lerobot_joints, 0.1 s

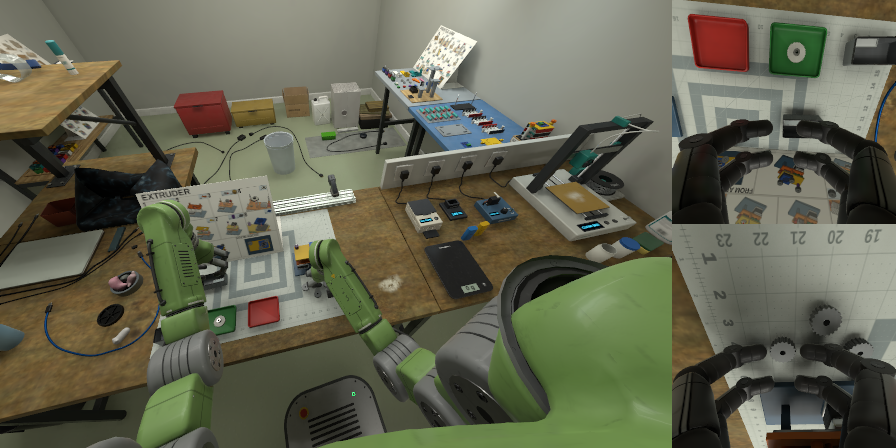R joints -17 -6 20 92 137 117 71, 474 -94 7, 19 -1 -98, 7 100 0, 32, tips 19 -24 131, 18 24 131, -18 18 129, -18 -19 129. L joints 6 2 53 59 116 153 18, 538 249 138, 0 0 -100, 2 100 0, 22, tips 18 19 131, 18 -19 130, -18 -19 130, -18 18 130. Torso joints 843. Base. Camera 107 -22 784, 60 -19 -78, -29 -96 0
{"right_j1.pos": -17.1, "right_j2.pos": -5.9, "right_j3.pos": 19.5, "right_j4.pos": 92.2, "right_j5.pos": 136.6, "right_j6.pos": 117.3, "right_j7.pos": 71.1, "right_grip.pos": 25, "right_thumb_x.pos": 18.9, "right_thumb_y.pos": -24.1, "right_thumb_z.pos": 130.8, "right_index_x.pos": 18.4, "right_index_y.pos": 23.8, "right_index_z.pos": 130.9, "right_middle_x.pos": -18.4, "right_middle_y.pos": 18.5, "right_middle_z.pos": 129.2, "right_ring_x.pos": -18.4, "right_ring_y.pos": -18.6, "right_ring_z.pos": 128.9, "left_j1.pos": 6.3, "left_j2.pos": 2.5, "left_j3.pos": 53.0, "left_j4.pos": 59.3, "left_j5.pos": 115.7, "left_j6.pos": 152.9, "left_j7.pos": 18.5, "left_grip.pos": 18, "left_thumb_x.pos": 18.4, "left_thumb_y.pos": 19.2, "left_thumb_z.pos": 130.5, "left_index_x.pos": 18.4, "left_index_y.pos": -19.0, "left_index_z.pos": 130.2, "left_middle_x.pos": -18.4, "left_middle_y.pos": -19.0, "left_middle_z.pos": 130.2, "left_ring_x.pos": -18.4, "left_ring_y.pos": 18.4, "left_ring_z.pos": 130.1, "t1.pos": 843.0, "forward.pos": 0.0, "left.pos": 0.0, "turn_left.pos": 0.0}

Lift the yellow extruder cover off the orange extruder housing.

{"right_j1.pos": -17.1, "right_j2.pos": -6.0, "right_j3.pos": 19.5, "right_j4.pos": 92.2, "right_j5.pos": 136.6, "right_j6.pos": 117.3, "right_j7.pos": 71.1, "right_grip.pos": 25, "right_thumb_x.pos": 18.1, "right_thumb_y.pos": -23.8, "right_thumb_z.pos": 130.5, "right_index_x.pos": 18.4, "right_index_y.pos": 23.4, "right_index_z.pos": 130.7, "right_middle_x.pos": -18.4, "right_middle_y.pos": 22.5, "right_middle_z.pos": 131.2, "right_ring_x.pos": -18.4, "right_ring_y.pos": -22.2, "right_ring_z.pos": 130.6, "left_j1.pos": 6.3, "left_j2.pos": 2.5, "left_j3.pos": 53.0, "left_j4.pos": 59.4, "left_j5.pos": 115.7, "left_j6.pos": 152.9, "left_j7.pos": 18.5, "left_grip.pos": 18, "left_thumb_x.pos": 18.4, "left_thumb_y.pos": 18.9, "left_thumb_z.pos": 129.9, "left_index_x.pos": 18.4, "left_index_y.pos": -18.6, "left_index_z.pos": 130.2, "left_middle_x.pos": -18.4, "left_middle_y.pos": -18.6, "left_middle_z.pos": 130.2, "left_ring_x.pos": -18.4, "left_ring_y.pos": 18.6, "left_ring_z.pos": 130.2, "t1.pos": 843.0, "forward.pos": 0.0, "left.pos": 0.0, "turn_left.pos": 0.0}
